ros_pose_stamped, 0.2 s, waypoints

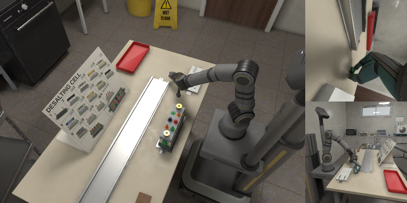R 430 -153 13, -20 -68 -71, 96 -28 0, 3, tips 13 26 104, 14 47 106, 6 37 56. Base. Camera 189 754 1033, 24 -54 -80, -92 -40 0
pose: {position: {x: 0.4301, y: -0.1532, z: 0.0130}, orientation: {x: 0.741, y: 0.553, z: -0.303, w: 0.230}}
gripper: {position: 0.0031}
thumb: {thumb_x: 0.0126, thumb_y: 0.0265, thumb_z: 0.1044}
index: {index_x: 0.0136, index_y: 0.0473, index_z: 0.1057}
middle: {middle_x: 0.0056, middle_y: 0.0371, middle_z: 0.0556}
base: {forward: 0.0000, left: 0.0000, turn_left: 0.000}

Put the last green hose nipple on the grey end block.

pose: {position: {x: 0.4286, y: -0.1538, z: 0.0301}, orientation: {x: 0.744, y: 0.558, z: -0.296, w: 0.217}}
gripper: {position: 0.0000}
thumb: {thumb_x: 0.0137, thumb_y: 0.0324, thumb_z: 0.1028}
index: {index_x: 0.0146, index_y: 0.0424, index_z: 0.1042}
middle: {middle_x: 0.0056, middle_y: 0.0370, middle_z: 0.0554}
base: {forward: 0.0000, left: 0.0001, turn_left: 0.000}
